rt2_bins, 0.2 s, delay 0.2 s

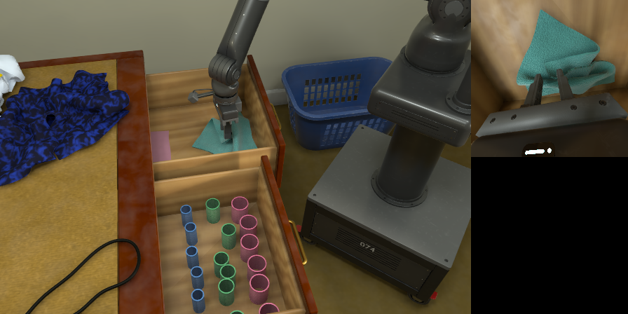R 489 380 56, 1 0 -100, 77 -63 1, 30. Camera -87 1171 977, 39 -57 -73, -83 -56 0

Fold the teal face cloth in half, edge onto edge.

0 128 128 118 128 128 129 186
